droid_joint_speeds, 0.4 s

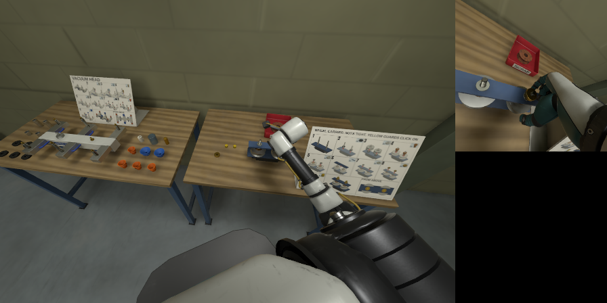R joints 4 37 108 8 -87 55, 433 -468 128, 0 0 -100, 67 -74 0, 42, tips 15 8 125, 15 86 126, 6 43 74, -10 40 66, -21 40 59. Torso joints 443. Base. Head -22 50. Camera 63 -34 692, 60 -24 -77, -37 -93 0

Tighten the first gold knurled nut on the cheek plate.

[-0.08, 0.08, 0.06, 0.06, 0.01, 0.07, 0.57, 0.000, 0.000, 0.000, 0.000, 0.000, 0.000, 0.000, 0.000, 0.000, 0.000, 0.000, 0.000, 0.000, 0.000, 0.000, 0.000, 0.000, 0.000, 0.000, 0.00, 0.00]
